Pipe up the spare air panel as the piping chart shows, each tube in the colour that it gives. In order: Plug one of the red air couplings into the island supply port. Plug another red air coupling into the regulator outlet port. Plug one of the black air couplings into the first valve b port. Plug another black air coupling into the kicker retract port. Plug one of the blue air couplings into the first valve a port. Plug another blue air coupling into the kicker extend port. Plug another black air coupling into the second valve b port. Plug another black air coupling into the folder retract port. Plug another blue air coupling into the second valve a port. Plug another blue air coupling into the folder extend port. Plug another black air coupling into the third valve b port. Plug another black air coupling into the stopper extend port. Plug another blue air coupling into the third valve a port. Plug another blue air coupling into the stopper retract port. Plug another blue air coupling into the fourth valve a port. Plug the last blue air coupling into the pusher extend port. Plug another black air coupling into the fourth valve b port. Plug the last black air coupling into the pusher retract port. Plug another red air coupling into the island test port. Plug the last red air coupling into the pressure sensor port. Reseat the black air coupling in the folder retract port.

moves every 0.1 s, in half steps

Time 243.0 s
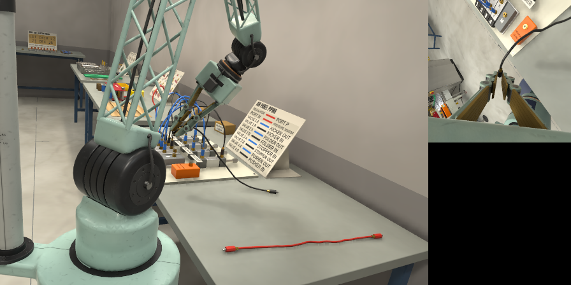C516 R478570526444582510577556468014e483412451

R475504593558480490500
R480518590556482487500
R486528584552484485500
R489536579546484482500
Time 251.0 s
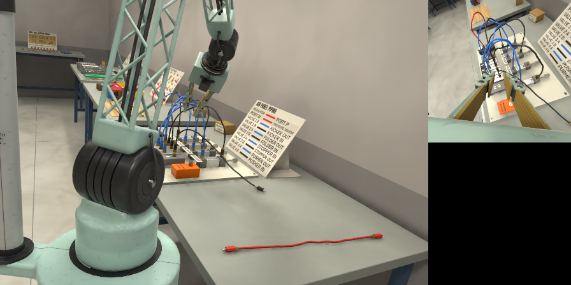C516 R486561577475576560596529502030e476412452

R541466490486528507500
R544474488484528505500
R548484490483530504500
R549492491485532503500
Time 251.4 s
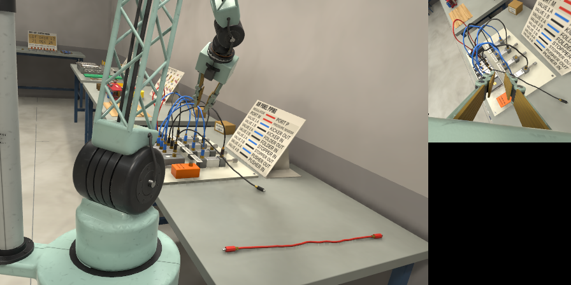C516 R497556574484582555592533477030e474410446

R551498490484532501500
R551504490484532501500
R548510490486532500500
R548514490484534498500
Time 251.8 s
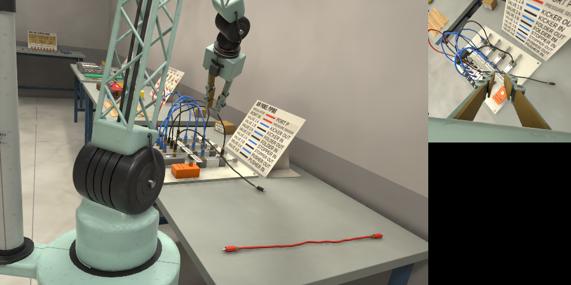C516 R508557572495588548583531453030e474410446

R547516488483534499500
R546520486483534499500
R546524486484536498500
R543526486485536495500
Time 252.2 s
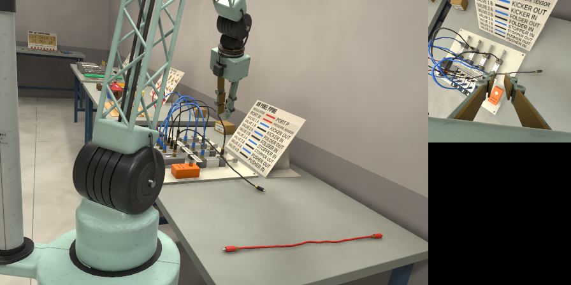C516 R518561569505592538567525430030e476411450

R543530486484536494500
R542532487484538494500
R542534487483540492500
R541538485482540490500
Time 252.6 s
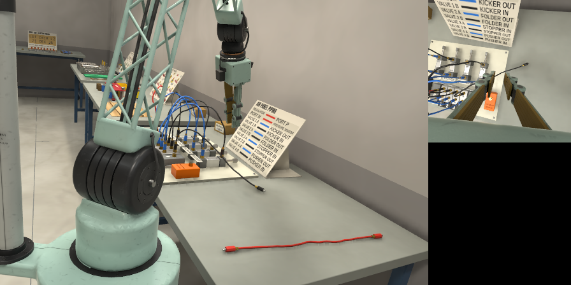C516 R526567566516595526548515414030e478414458

R542540484483542489500
R541544483486542485500
R541548483485544481500
R544550483484546479500
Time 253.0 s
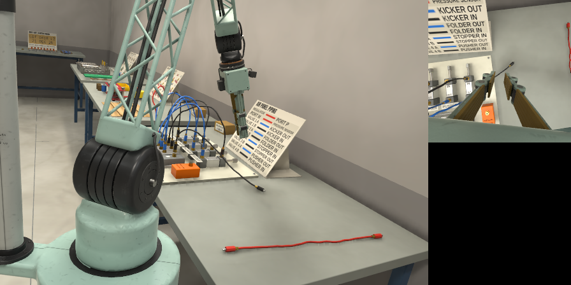C516 R537577562531595506514501401030e481418471

R546556482486548478500
R546562479488548474500
R551568479489548469500
R552576478490548466500
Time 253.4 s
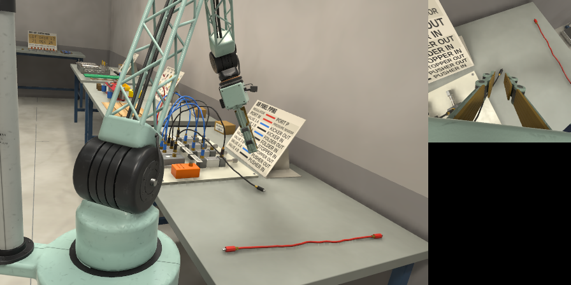C516 R548590558546588484477495403030e485428491

R548586478492546467500
R540590481496538469500
R528584484497528473500
R517572486497518481500
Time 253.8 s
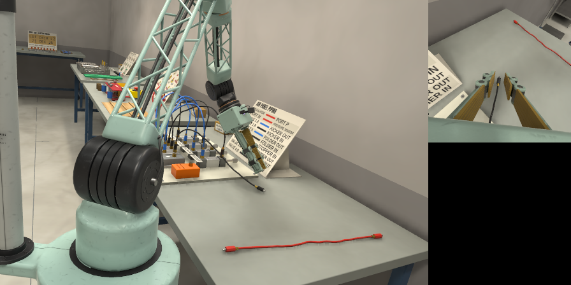C516 R556608555556577468452499413030e490445514

R511558491499508491500
R506540491
R503520493500500500500
hold
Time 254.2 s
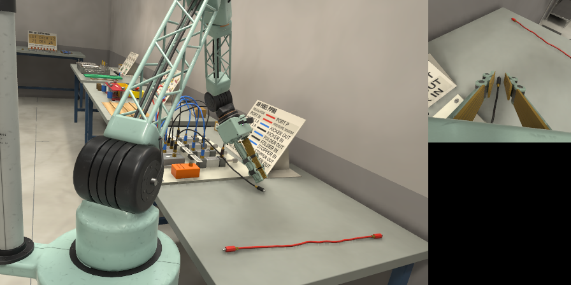C516 R558615554557575467449500414030e492452522

hold
R497514499502498503500
R496530498503498505500
R499532496
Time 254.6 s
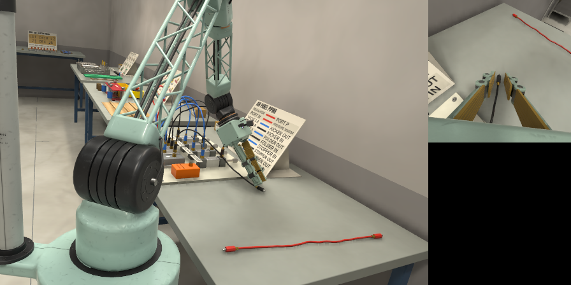C516 R558619553556577468450500413030e493452522

R505526497
R505520497
R503514498
hold
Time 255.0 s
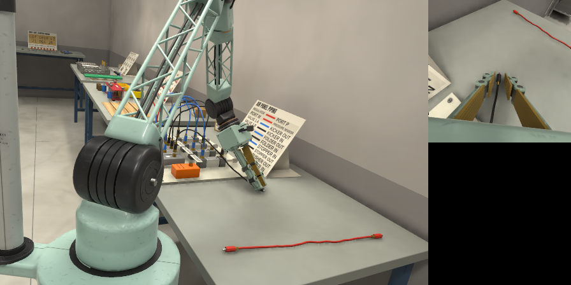C516 R558623553555577468450500413030e494455524

hold
R500500500500498500470
hold
R500500500500500500500
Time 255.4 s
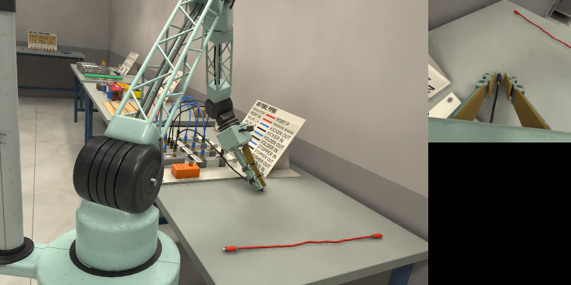C516 R558623553556577468451500413023e494455524

hold
hold
hold
hold
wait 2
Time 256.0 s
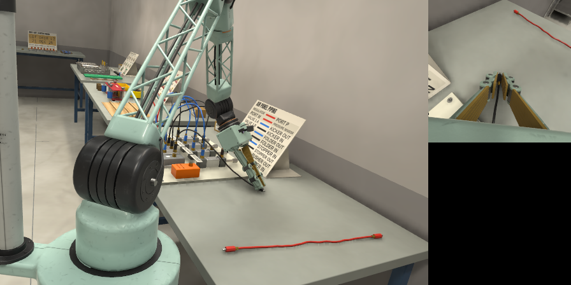C516 R558623553556577468451500413014e494455524

R497478502
R492456505
R486432507501502504500
R483416511503502508500
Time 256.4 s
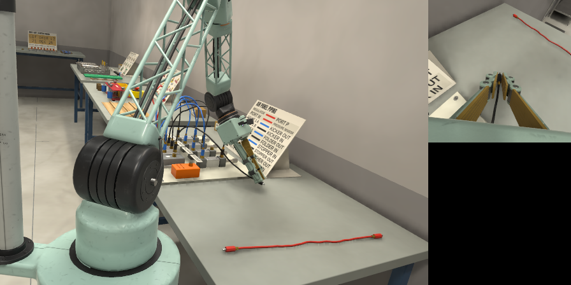C516 R557614554555578469451500413014e492449519

R479396516504504514500
R477388523506506520500
R475390538510504527500
R471396555515502533500
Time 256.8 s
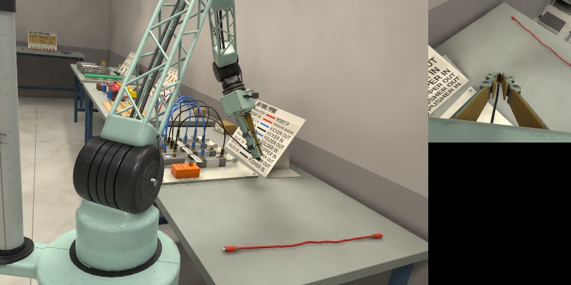C516 R551590560543586473449499414014e489435502

R472412574521500536500
R472426588525500538500
R469442599527498542500
R469456606530496542500
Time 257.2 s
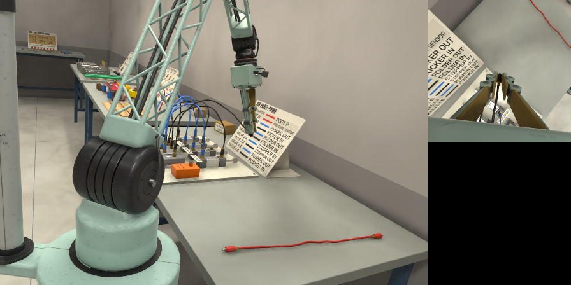C516 R544573578518598488450499413014e492431493

R468472612534496545500
R466482613535496546500
R466492613535494546500
R464500612537494545500
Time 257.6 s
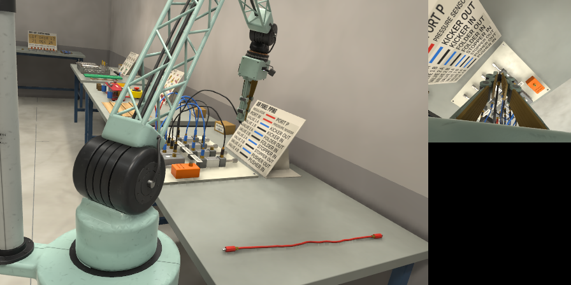C516 R537568602487599509453502412014e501436498

R458516611536496544500
R452534598531496544500
R449566553523494542500
R451590509516494542500
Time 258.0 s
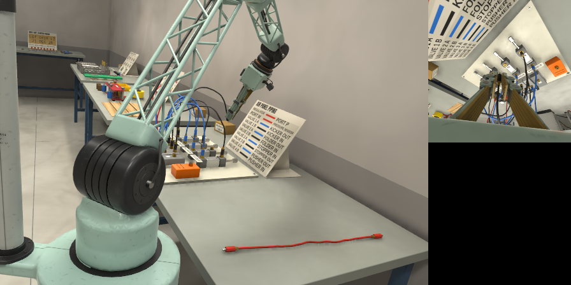C516 R526576621459588524456504410014e511447508

R452594493510494537500
R458590499506494527500
R467580505502496518500
R478568507502498511500
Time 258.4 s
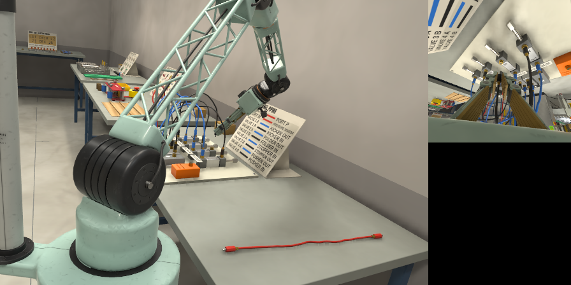C516 R517594621441576526460500409014e520459517

R488552503
R496538501
R500518500
R500506500
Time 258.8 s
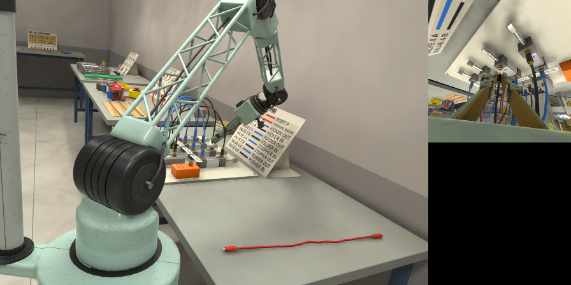C516 R516603622439575527460500408014e522464521

hold
hold
hold
R500504500
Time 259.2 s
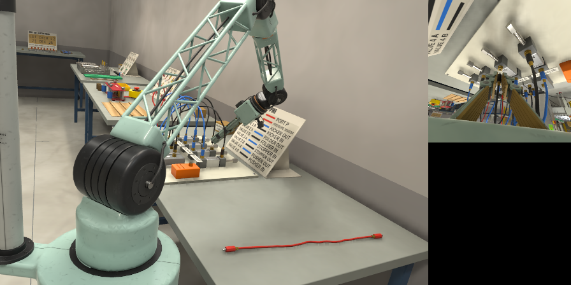C516 R516603621439575527460500408014e522463521

R500510500501500502500
R500512500
R500512500
R500512500
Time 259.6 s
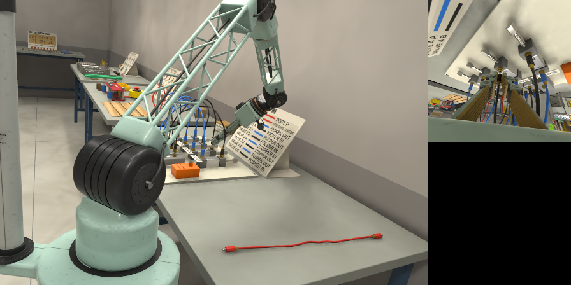C516 R516605622439574527460500408014e523465522

R500512500
R500510500
R500514500
R500516500
